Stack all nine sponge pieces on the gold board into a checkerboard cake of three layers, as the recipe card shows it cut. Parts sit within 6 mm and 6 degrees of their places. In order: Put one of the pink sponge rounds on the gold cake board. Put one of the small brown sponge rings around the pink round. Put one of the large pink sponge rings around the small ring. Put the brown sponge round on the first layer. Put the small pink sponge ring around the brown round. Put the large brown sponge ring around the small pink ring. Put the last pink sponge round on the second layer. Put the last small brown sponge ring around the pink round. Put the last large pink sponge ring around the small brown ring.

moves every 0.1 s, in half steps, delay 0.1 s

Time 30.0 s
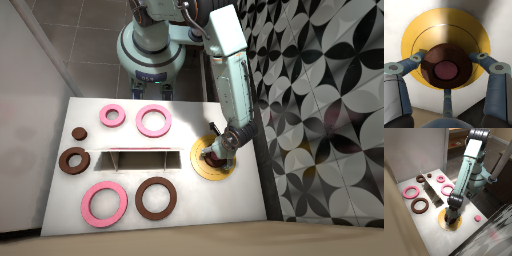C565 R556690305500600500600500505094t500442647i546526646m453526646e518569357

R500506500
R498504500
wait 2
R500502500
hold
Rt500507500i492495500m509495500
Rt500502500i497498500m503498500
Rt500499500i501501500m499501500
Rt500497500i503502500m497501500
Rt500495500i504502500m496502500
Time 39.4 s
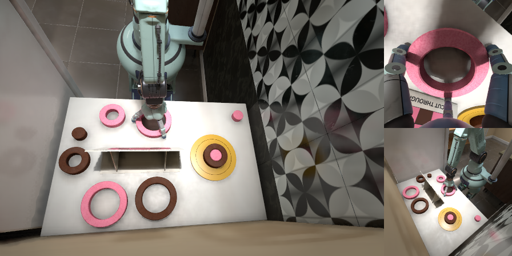C565 R490695341500600500600500505142t500416645i571541646m430540646e486549368

Rt500501501i495497503m507496503
Rt500506502i491494504m513493504
Rt500511503i487492504m516491504
Rt500510503m512493503
hold
Rt500508503i488493504m511493504
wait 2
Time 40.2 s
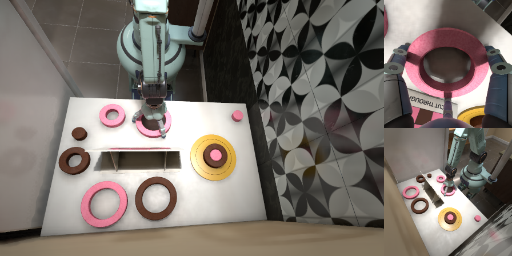C565 R490695341500600500600500505142t500417645i569539647m431539646e487549368

R500496500
R500490500
R502482500t500509503i489492504m511492504
R502474500
R500464500
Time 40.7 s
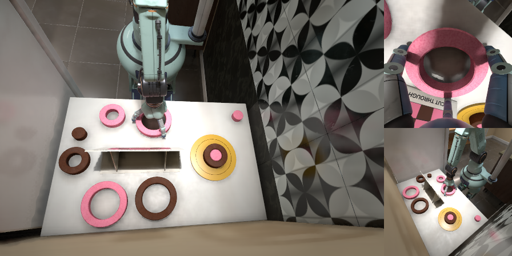C565 R490692341500600500600500505142t500417645i569539647m431539647e486548370

R500456498
R510450498
R526450499i490492504
R546462499
R562476498
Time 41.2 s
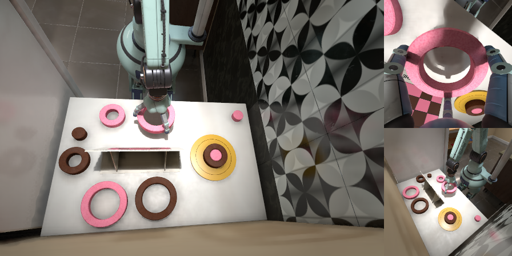C565 R494680341500600500600500505142t500416645i569539647m431539647e486541381

R570488498
R568494498
R568498496
R568500494
R570498494i490491503m510492503
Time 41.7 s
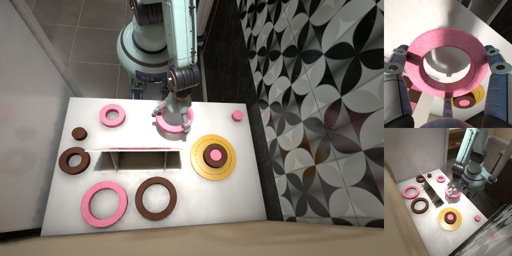C565 R513677340499600500600501505142t500416645i569539647m431539647e492541383

R572496494
R570498494
R568500490t501511504i491492504
R568500484
R569498476t501511504m509492504
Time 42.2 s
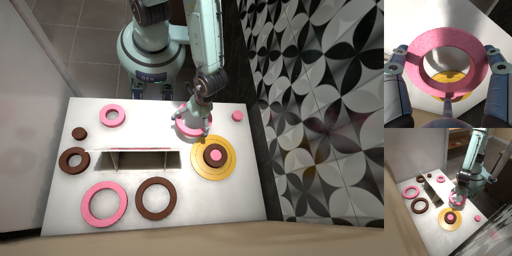C565 R532677338499600500600501505142t500416645i570538647m431538647e500544380

R563498464
R553498454
R544498447
R536498441t501511504m508491503
R530498435
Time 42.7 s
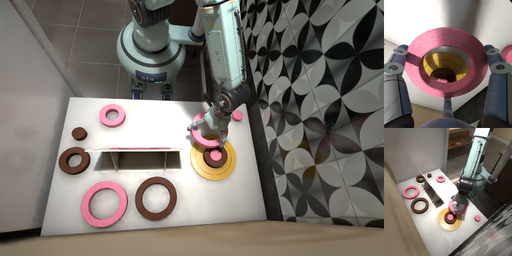C565 R547676326499600500600501505142t500416645i570538647m431539647e509550373

R526498435
R524500437
R522504441
R519510453
R515518464
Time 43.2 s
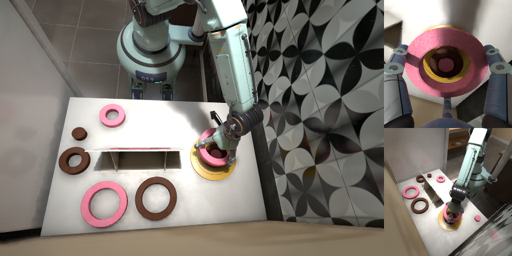C565 R554677309500600501600500505142t500416645i569538647m431538647e513559364

R509524480
R502524494t501512504i492492503m508492503
R500518500
R500512500
R500508500
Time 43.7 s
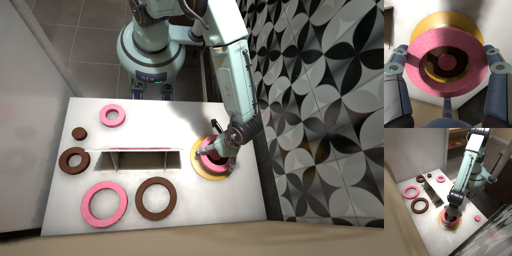C565 R555683305500600500600500505142t500416645i570538647m430538647e516565360

hold
hold
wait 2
R500502500
R500506500
R500508500
